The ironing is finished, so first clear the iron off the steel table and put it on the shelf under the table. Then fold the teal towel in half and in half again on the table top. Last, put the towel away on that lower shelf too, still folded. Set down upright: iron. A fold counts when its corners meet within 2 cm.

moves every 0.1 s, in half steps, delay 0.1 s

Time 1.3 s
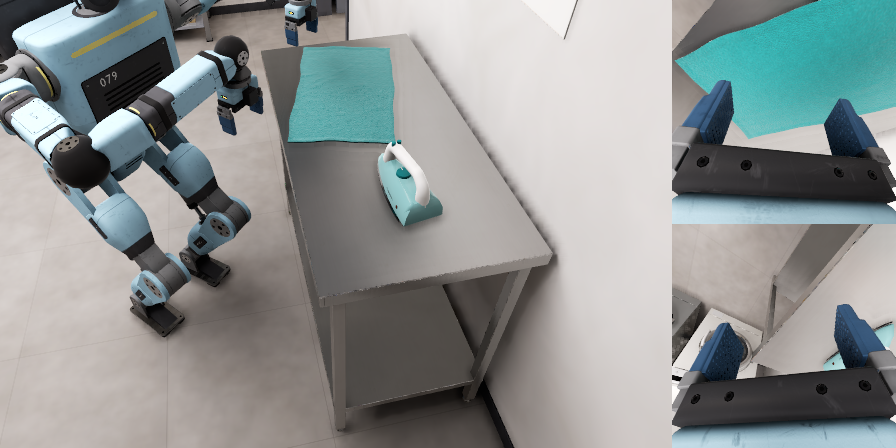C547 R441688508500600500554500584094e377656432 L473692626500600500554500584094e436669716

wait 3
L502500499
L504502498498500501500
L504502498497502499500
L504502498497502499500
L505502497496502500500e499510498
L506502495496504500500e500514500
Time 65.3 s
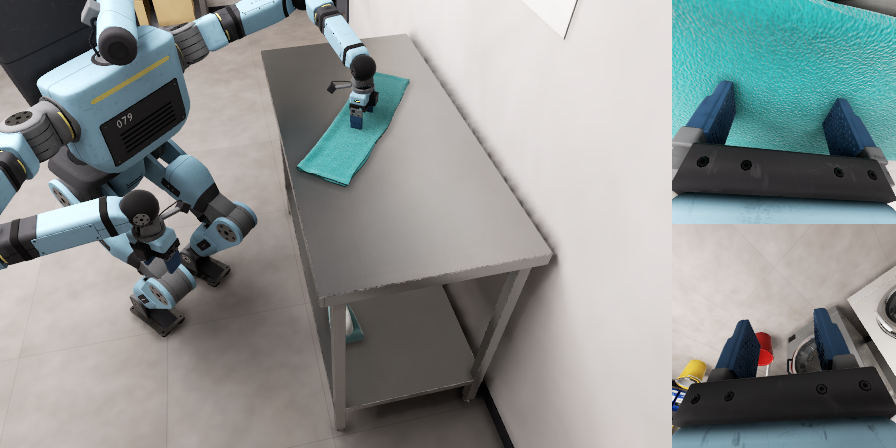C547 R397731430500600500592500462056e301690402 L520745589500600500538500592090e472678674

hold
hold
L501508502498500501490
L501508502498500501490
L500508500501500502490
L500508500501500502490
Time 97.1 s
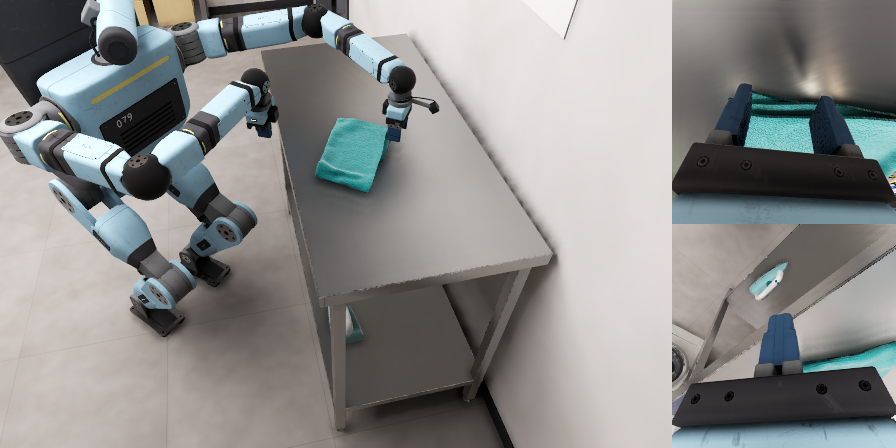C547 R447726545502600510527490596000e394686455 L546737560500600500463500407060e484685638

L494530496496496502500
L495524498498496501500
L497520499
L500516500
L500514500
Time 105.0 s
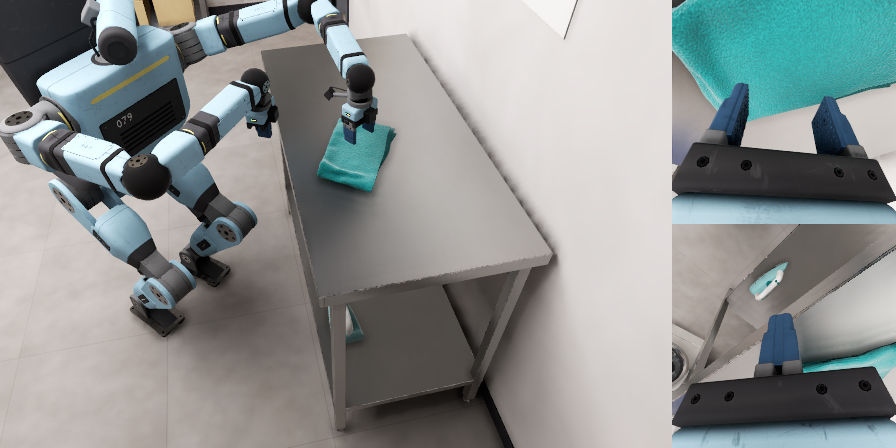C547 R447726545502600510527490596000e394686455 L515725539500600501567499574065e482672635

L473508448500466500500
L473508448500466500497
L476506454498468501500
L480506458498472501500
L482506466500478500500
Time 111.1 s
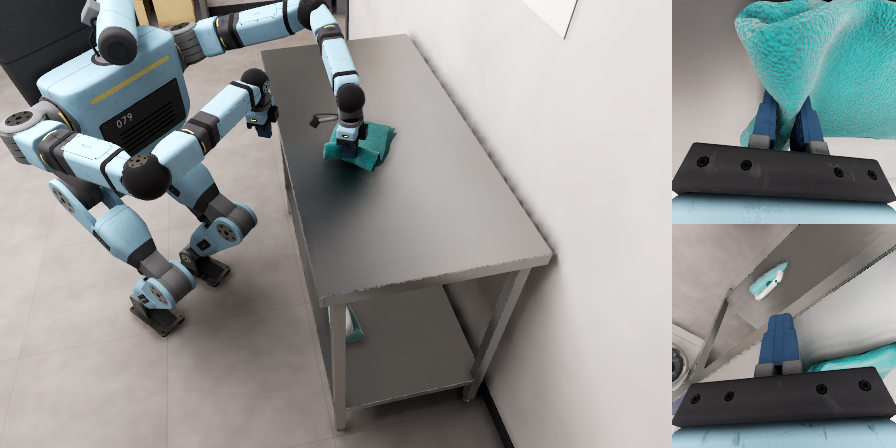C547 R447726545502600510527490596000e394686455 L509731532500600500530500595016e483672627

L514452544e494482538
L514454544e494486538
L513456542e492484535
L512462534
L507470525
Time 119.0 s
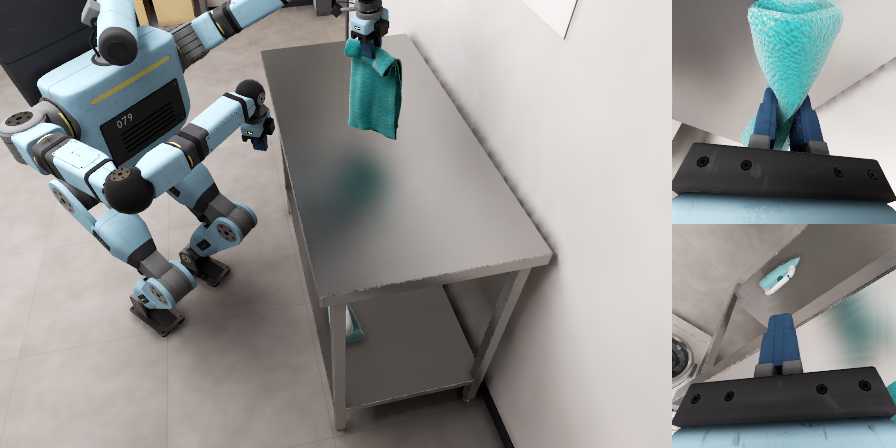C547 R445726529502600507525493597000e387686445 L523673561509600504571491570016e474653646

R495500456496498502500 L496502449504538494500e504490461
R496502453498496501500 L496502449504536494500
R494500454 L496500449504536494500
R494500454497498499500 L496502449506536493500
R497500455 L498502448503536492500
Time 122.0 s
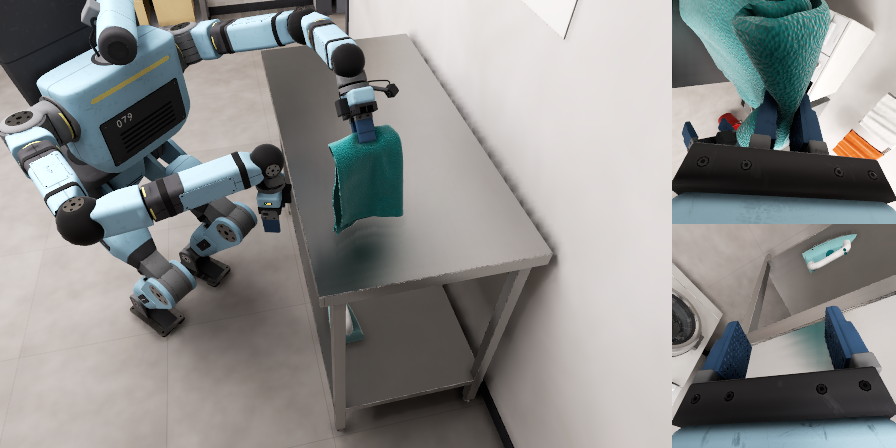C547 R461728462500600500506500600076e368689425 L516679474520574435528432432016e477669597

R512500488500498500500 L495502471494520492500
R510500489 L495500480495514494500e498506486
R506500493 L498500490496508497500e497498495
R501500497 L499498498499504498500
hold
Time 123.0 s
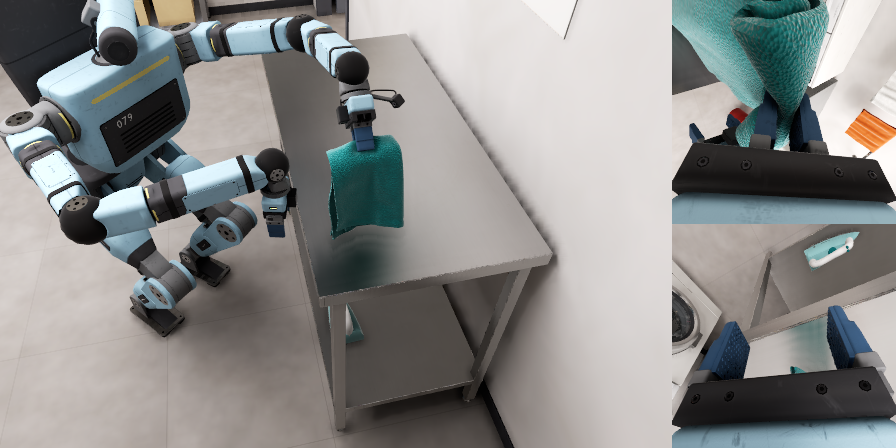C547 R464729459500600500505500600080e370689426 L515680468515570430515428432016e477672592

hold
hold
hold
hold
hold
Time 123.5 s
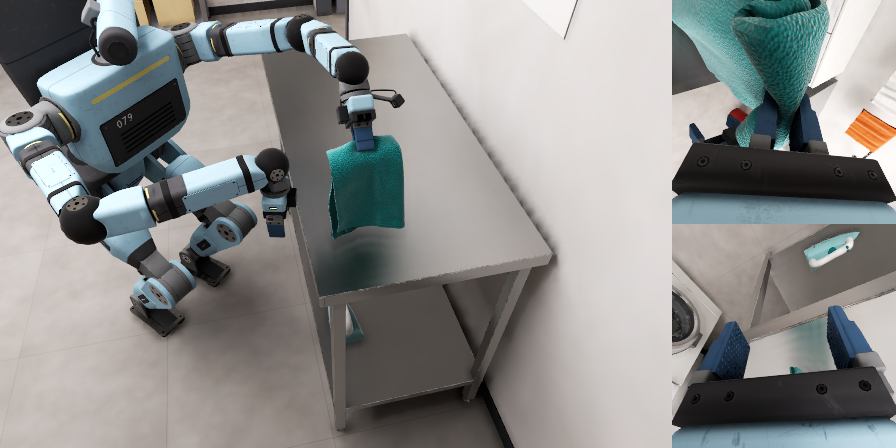C547 R464728459500600500505500600080e370689426 L515680468515570430515428432016e477672592

hold
hold
hold
hold
hold
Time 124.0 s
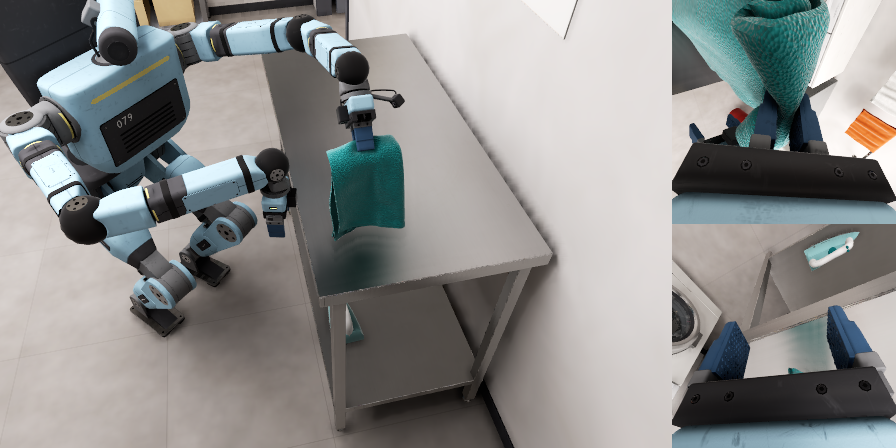C547 R464728459500600500505500600080e370689426 L515680468515570430515428432016e477672592

hold
hold
hold
hold
hold
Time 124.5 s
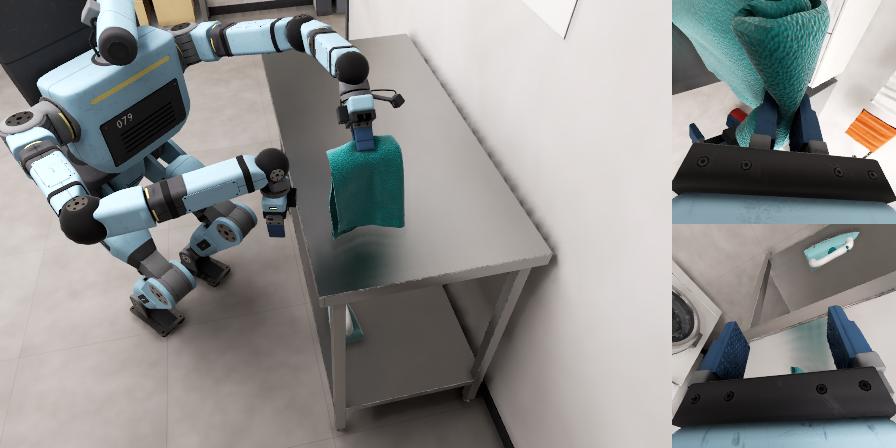C547 R464729459500600500505500600080e370689426 L515680468515570430515428432016e477672592

hold
hold
hold
hold
hold
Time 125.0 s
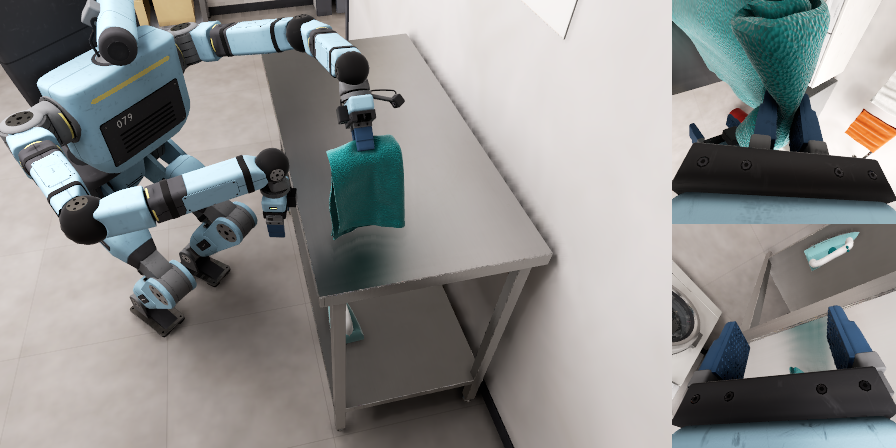C547 R464728459500600500505500600080e370689426 L515680468515570430515428432016e477672592

hold
hold
L499502503
L494510516
L491518533
L489524543498502496500
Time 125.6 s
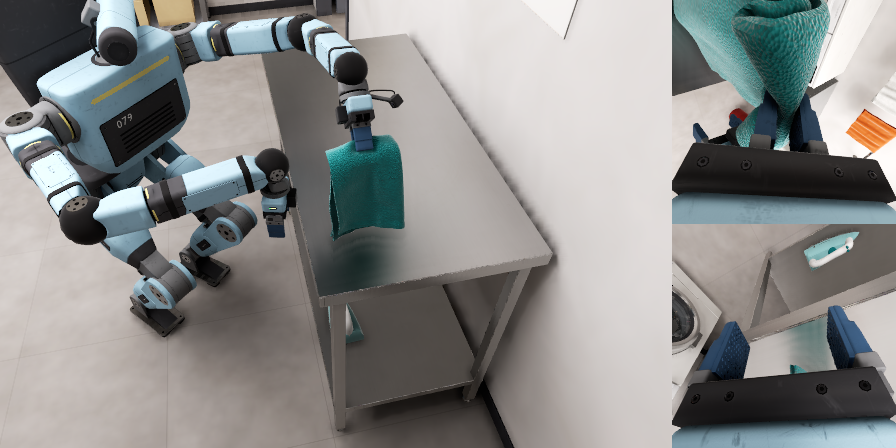C547 R464729459500600500505500600080e370689426 L515681470515570430515428432016e477672594

L488528545
L487528548
L485526549
L485524553
L484522556e509506562
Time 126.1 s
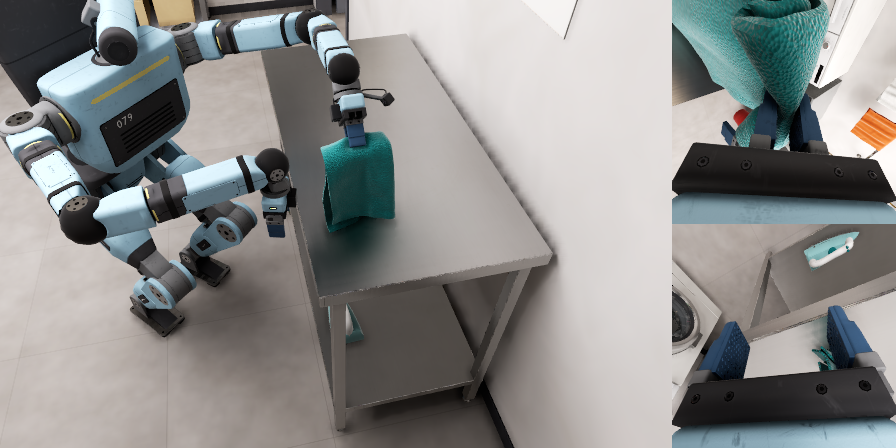C547 R464729459500600500505500600080e370689426 L511689484516569430514428432016e482676610

L484524556502502499500e507506561
L483526557e505510562
L483532557504502500500e503512558
L485536558507502501500e501506553
L484538560510502502500e499508554
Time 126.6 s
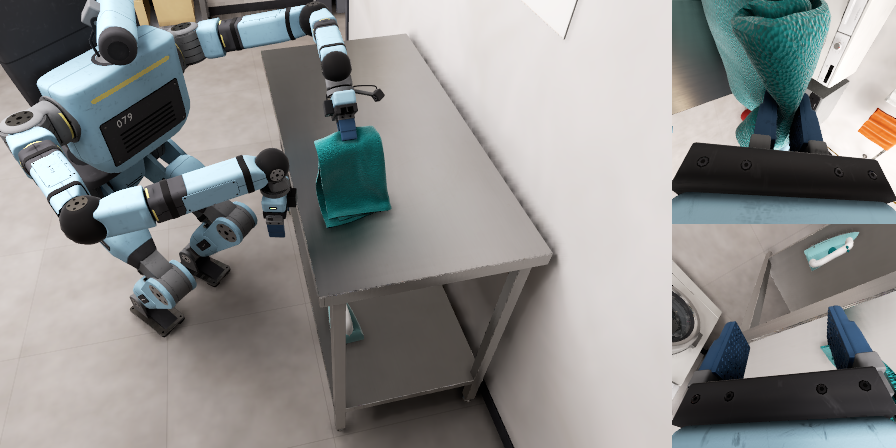C547 R464729459500600500505500600080e370689425 L507696498516570431514429431016e484679628

L483542563512502501500e498510552
L483546563514502502500
L485546562514502502500
L484546560517502503500
L483546563518500505500
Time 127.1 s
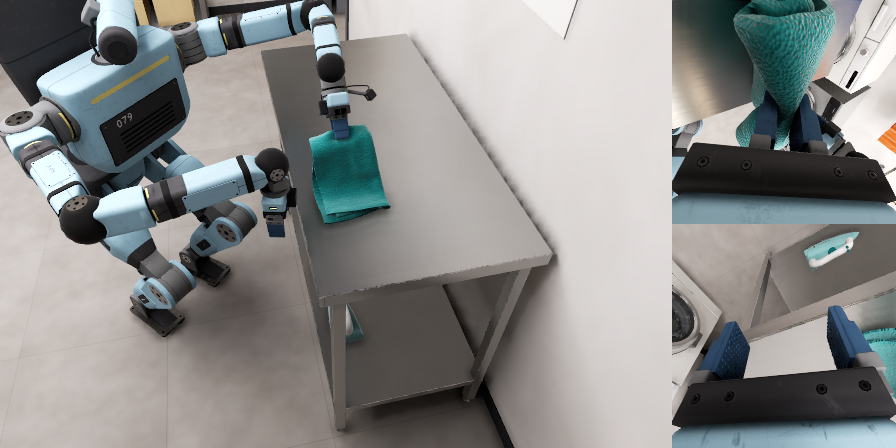C547 R464728459500600500505500600080e370689426 L502709517514578439515438423015e483681643

L483544563520500504500
L485542562521500503500
L486540560524500504500e492494526
L488540559525500506500e492494526
L488538559525500506500e493498523
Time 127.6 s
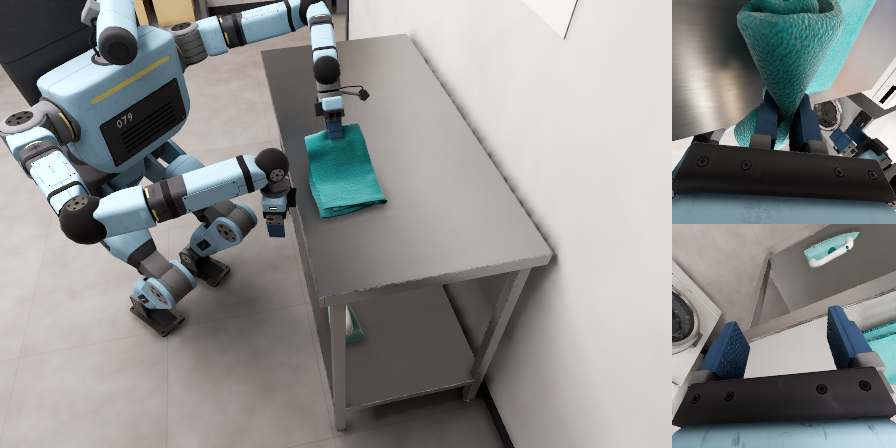C547 R464729459500600500505500600080e370689425 L498720533511588453518452414015e481683654

L488540559528500507500
L489538556527500505500
L489536552524500504500
L491530542520500506500
L494526534518500505500
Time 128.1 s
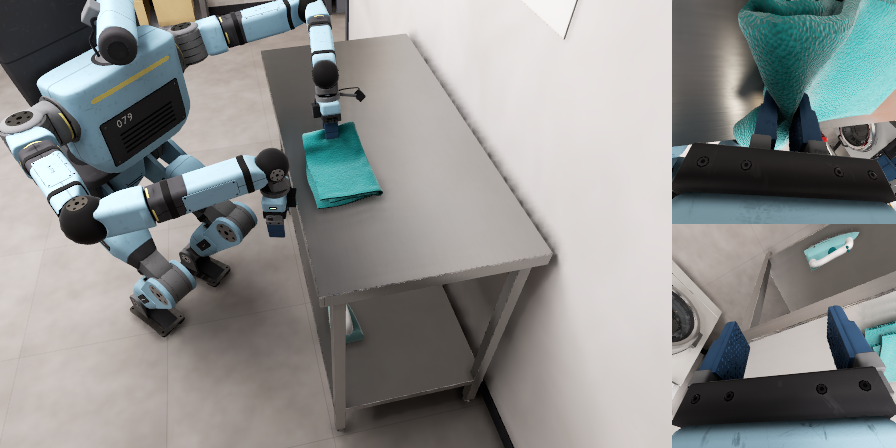C547 R464728459500600500505500600080e370689426 L495732550506597476520476405015e479684660

L494522525515500504500
L494520520514500502500
L496522520514500502500
L496522520512500503500
L497520517512500503500
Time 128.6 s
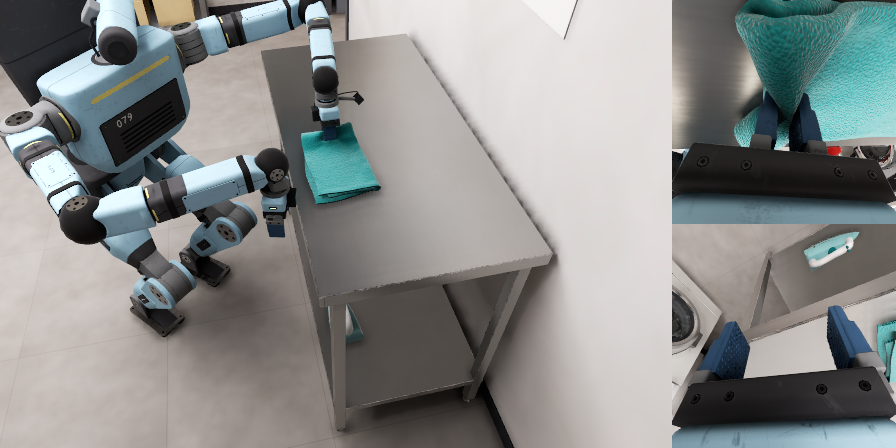C547 R464728459500600500505500600080e370689426 L494737556504599488520487403015e479685660

L497518517511500504526
L496510520e496492506
L494502525503500501540e492496521
L493496528502500499530e491502524
L495494527e490502527
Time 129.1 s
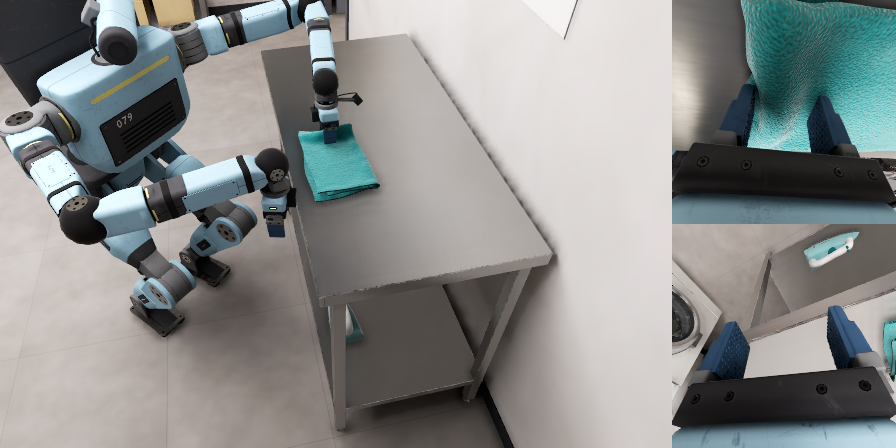C547 R464728459500600500505500600080e370689426 L492741562502600495520495402064e478685663

L497480517e491492519
L498464510
L499446503
L500438496503500501500
L503440483505500502500
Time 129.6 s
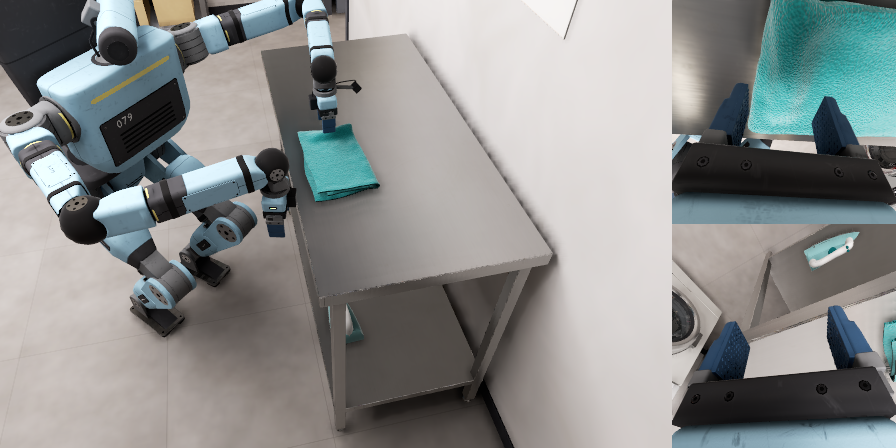C547 R464728459500600500505500600080e370689426 L492733566502600495521495402066e476682667

L504448471505500502500
L506460471505500502500e509474463
L505474478
L503486488502500499500
hold
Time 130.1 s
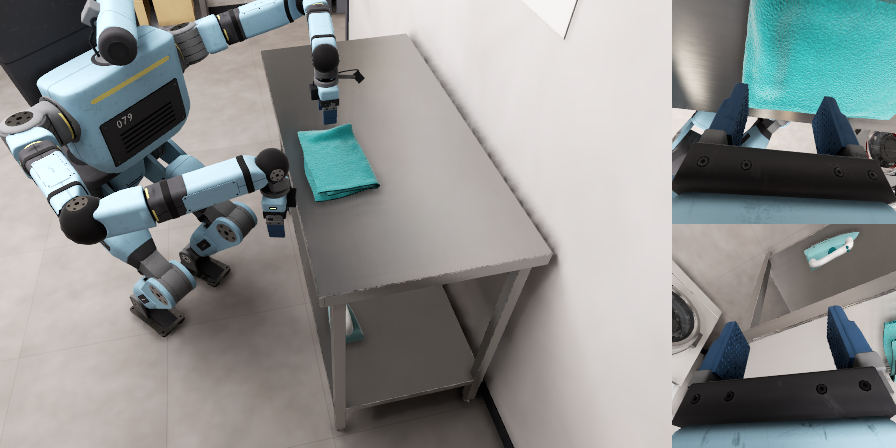C547 R464729459500600500505500600080e370689426 L493720559500600499521499402066e478676659

hold
hold
L525510493500500500503
L553522482501500502506
L571530473
L583534470500500500504e514508454
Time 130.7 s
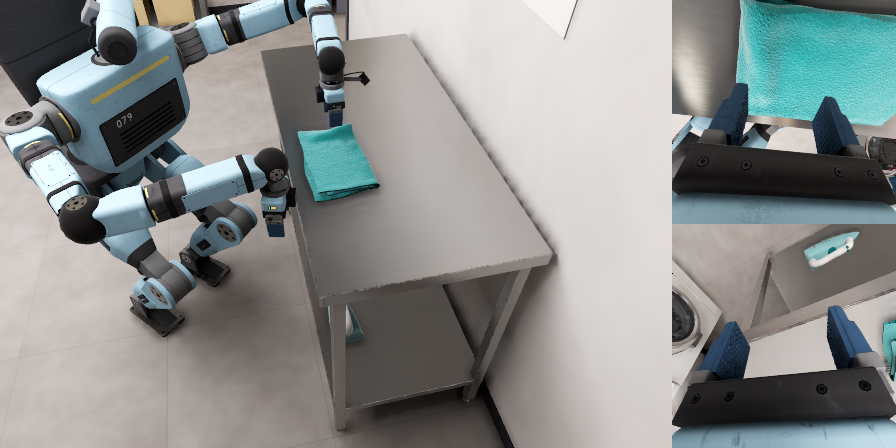C547 R463728459500600500505500600080e370689425 L499722557500600500521500402072e480677655

L589534469e514510449
L588534467499498498503e514514445
L581532471e512516446
L568528475e508512452
L553520482
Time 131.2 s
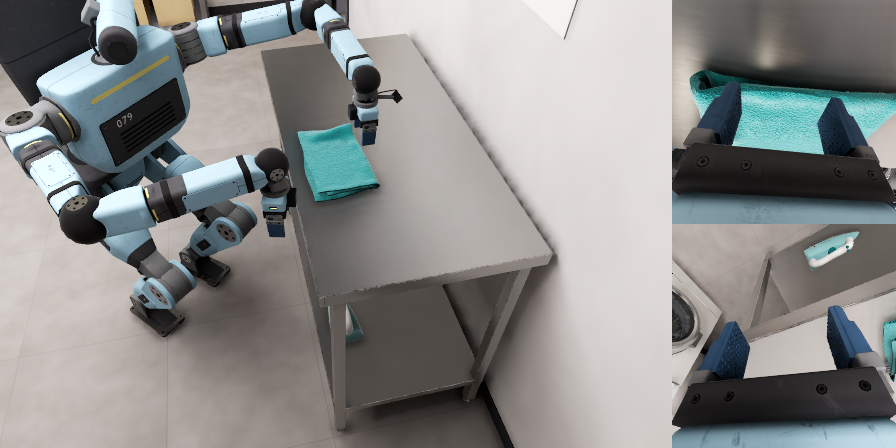C547 R464729459500600500505500600080e370689426 L522731549499600500521500402079e483681641

L538514487
L521508492
hold
L500500500500500500500
hold
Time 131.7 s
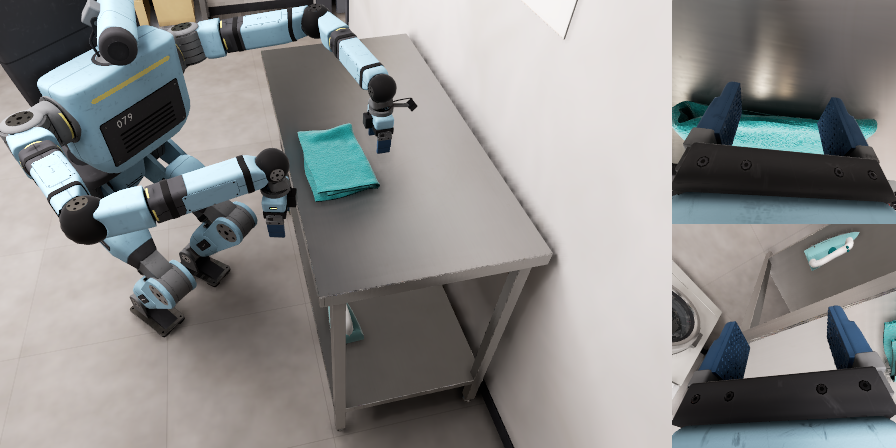C547 R464728459500600500505500600080e370689426 L531735545500600500521500402079e484683634

R501500502 L499500498500498500503
R503502507500508500500 L498500492500490500500
R506502513500516500503 L496498482500482500500
R508504516501522497500 L496500473500474500500
R509504520501526497500e508496507 L494500469498468501500
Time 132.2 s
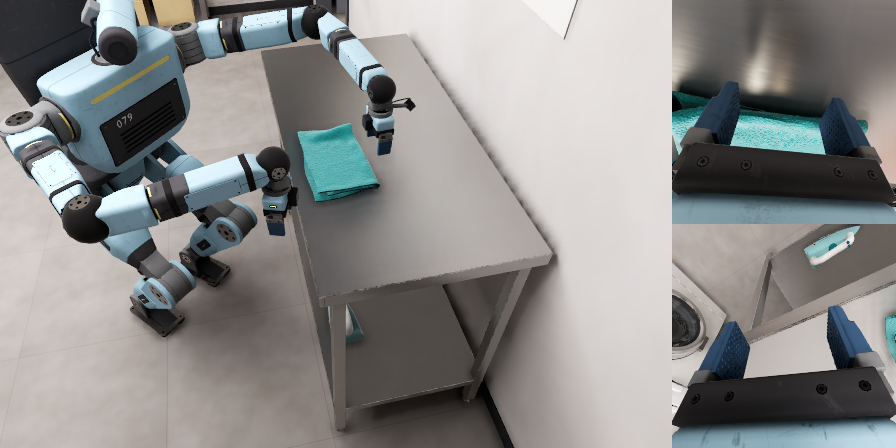C547 R464729461500600500514500599083e371689426 L530735543500600500531500405082e484683632

R509504524502530499500e509494509 L494500468498464501500
R510504526502530499500 L494498469500464500503
R511504524502530499500 L493500466500464500500
R510504522502532499503 L495500465498464501500
R511504524502532499500 L495500465498464501500e499496470
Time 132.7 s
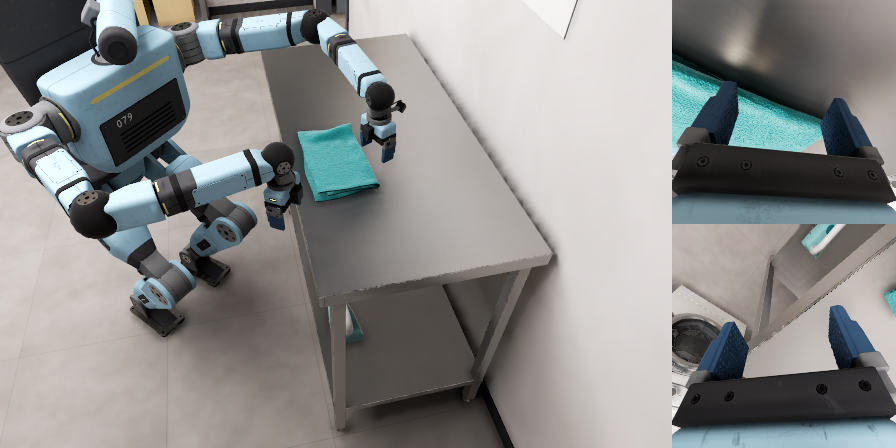C547 R467730468501600501541498591086e374689429 L528735534499600499562500421085e485683625

R511504524501530497500 L494498468500464500500e497492470
R511506524501530497500 L494498468500464500500e497496470
R511506524502530499500 L494500468498464501504e498500472
R512504525502532499500 L495500465498464501500e495494471
R512504525502532499504 L495500467500464500500e495494467
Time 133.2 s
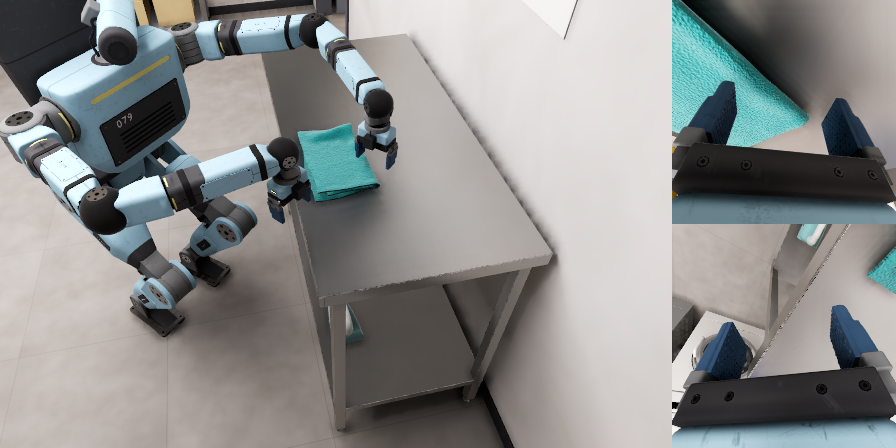C547 R471731474503600502567497574086e377689432 L527734524499600498585500448089e484682616

R511504524501530497500 L493498466500464500500
R511506524501530497505 L493500466498464501500
R509506524502530499500 L493500466498464501500
R511504524502530499500 L495500467500464500503
R511504524502532499500 L495500465500466500500
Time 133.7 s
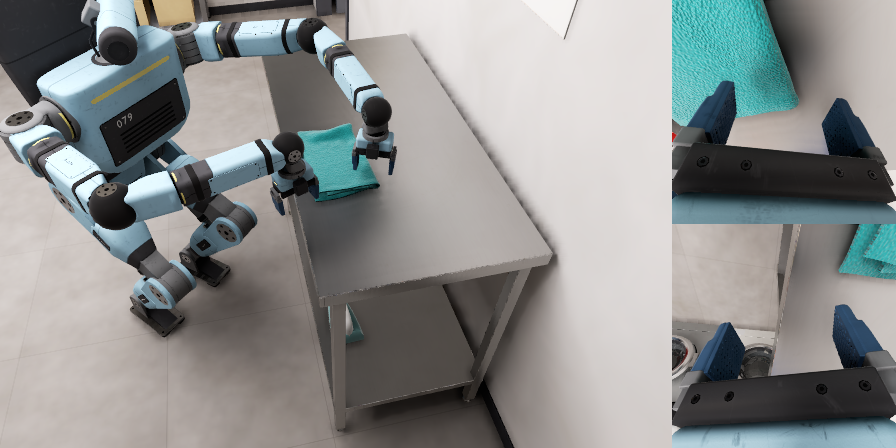C547 R474733481505600502586495551091e381690436 L525734515499600497598500481089e483682607

R511506524501532497500 L494500468497466499504
R514508524501528497500 L494498468497464499500
R515510526502524499503 L493500466500466500500e490496465
R519520526500520500500 L485512463500472500500e490498465
R524528528500514500500 L476524463500480500500e492504468
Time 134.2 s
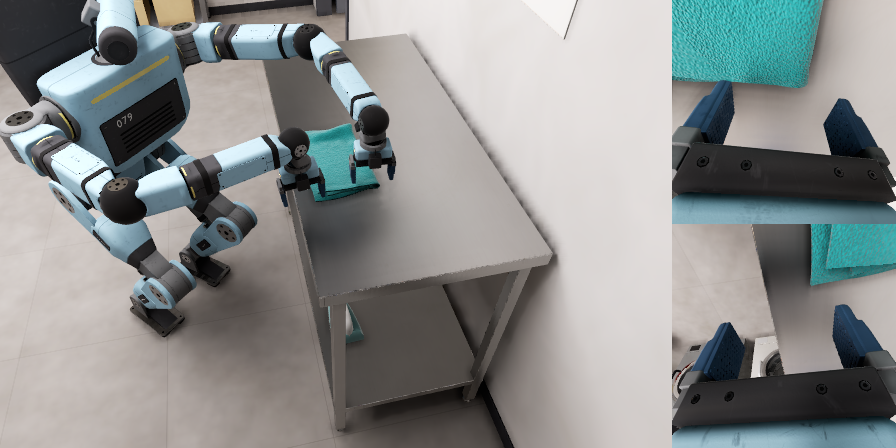C547 R477735488507600502596493526092e385690441 L523734505501600496599500514093e481682598

R524526526 L475530470500490500500
R518522520 L478524477
R509514509 L488514488
hold
hold
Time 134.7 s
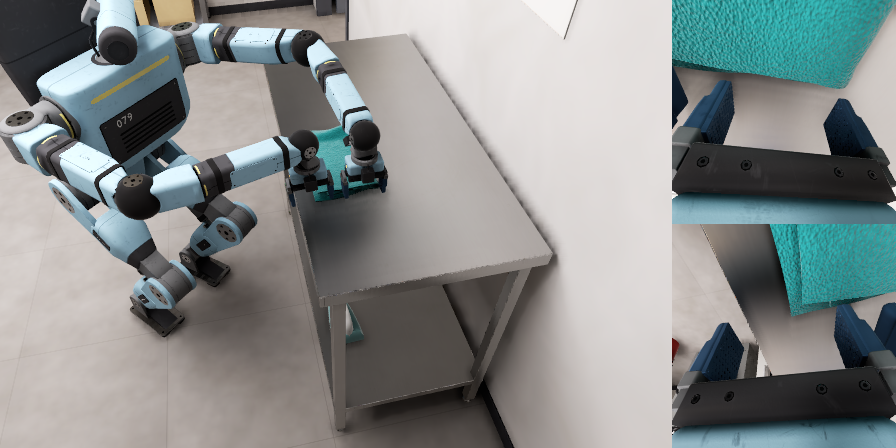C547 R482741493507600501597493521094e390693447 L518740499501600496598500521093e479684593

hold
hold
R505502497 L493504499
R507506497 L486508498499498498500
R504510498500502500500 L488514499
R502514499 L497518499
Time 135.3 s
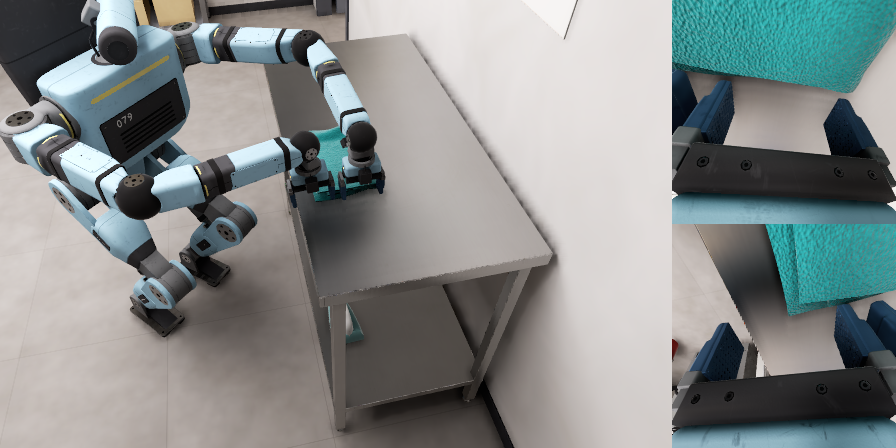C547 R483742493507600501597493521094e390694448 L516742498502600496598499522093e479684593

R500514500 L500518500
R500512500 L500514500
R500508500 L500510500
R500506500 L500506500
R500504500
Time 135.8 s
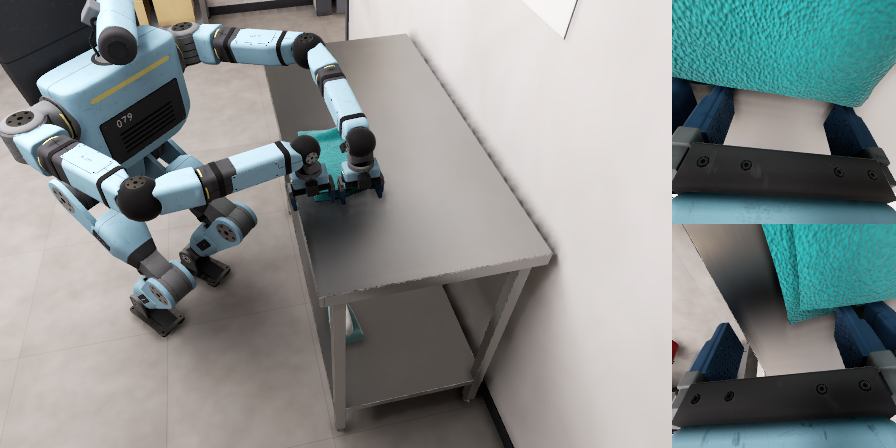C547 R483745493507600501598493521094e390695448 L516746499502600496598499522093e480686593

L500502500
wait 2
R498504501499498503500 L501504497502502499500
R497506499500498504500 L501508497
R497504499500500504500
hold
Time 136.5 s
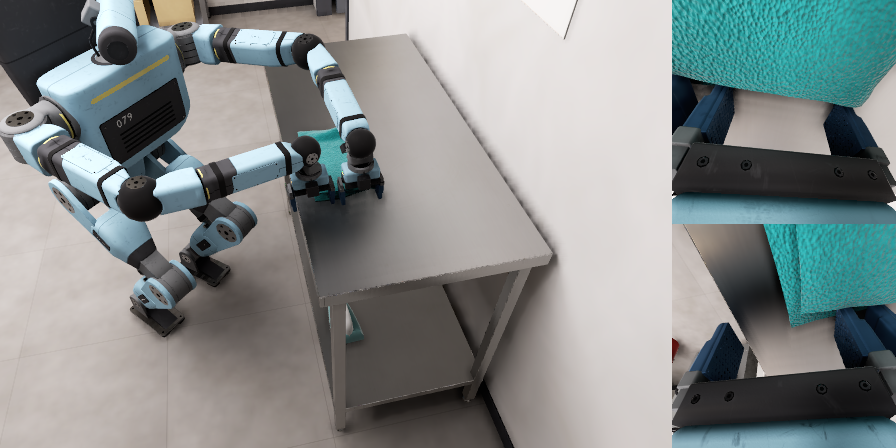C547 R483745493505600501598495522094e391696448 L516746498502600497598499521093e479687592

hold
hold
R500504500 L500508500
R495504498
R489504496
R486502493 L502508499
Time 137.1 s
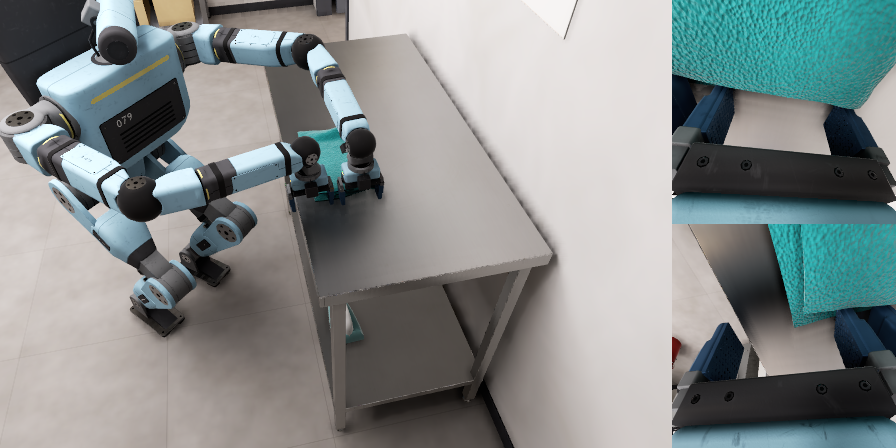C547 R482746493505600501598495521094e390696448 L515746498501600497598499521093e479687592

R481502493
R481502493
R484502494
R489502496
hold
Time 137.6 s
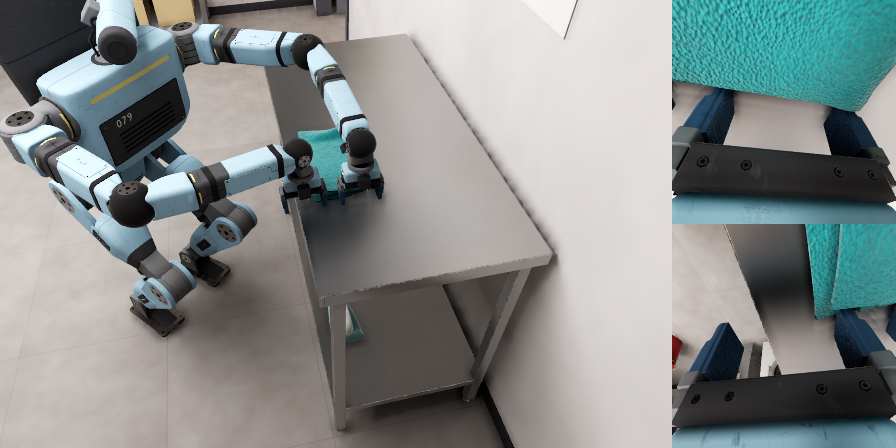C547 R477746491505600501598495521094e387696443 L515746498501600497598500521093e479687592

hold
hold
R504490498 L502510499
R507480497501500502500
R518482500
R525492506
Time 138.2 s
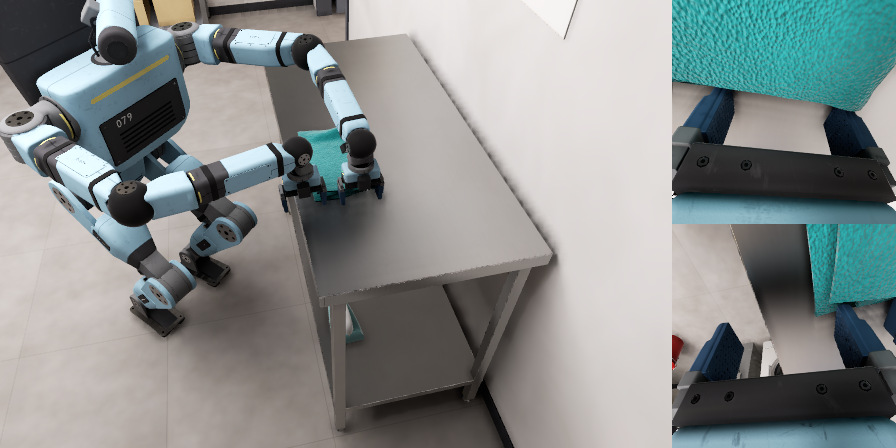C547 R477744491504600501598496521094e387695443 L515746498501600497598500521093e479687592

R523500507 L503510501
R517508508
R509512505
R504514503
R501516502
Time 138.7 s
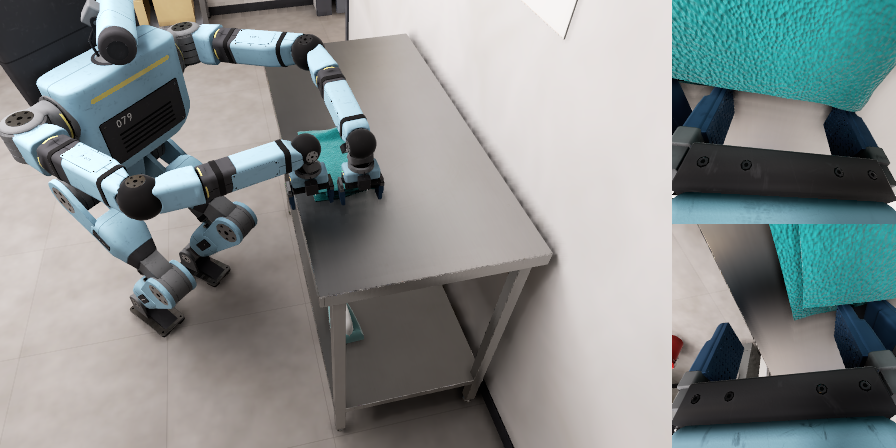C547 R482743492503600501598496521094e391695448 L515746498501600497598500521093e479687592

R501514502
R500510500
R500506500
hold
hold
